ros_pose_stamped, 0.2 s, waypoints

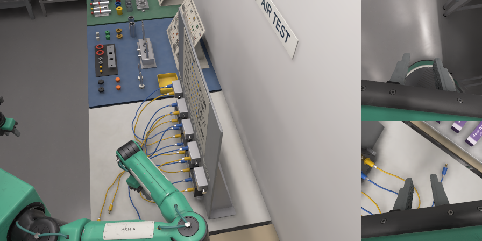R 418 -363 201, -3 -38 -93, -99 11 -1, 29. L 395 347 162, 25 9 -96, 34 -94 1, 40. Base. Camera -95 -759 1355, 58 31 -76, 47 -88 0
right_pose: {position: {x: 0.4184, y: -0.3627, z: 0.2008}, orientation: {x: 0.653, y: -0.732, z: 0.132, w: 0.141}}
right_gripper: {position: 0.0294}
left_pose: {position: {x: 0.3946, y: 0.3468, z: 0.1625}, orientation: {x: -0.976, y: -0.172, z: -0.132, w: 0.020}}
left_gripper: {position: 0.0397}
base: {forward: 0.0000, left: 0.0000, turn_left: 0.000}

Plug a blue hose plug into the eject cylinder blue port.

right_pose: {position: {x: 0.3945, y: -0.3596, z: 0.1762}, orientation: {x: 0.598, y: -0.779, z: 0.116, w: 0.150}}
left_pose: {position: {x: 0.3947, y: 0.3465, z: 0.1626}, orientation: {x: -0.976, y: -0.170, z: -0.131, w: 0.021}}
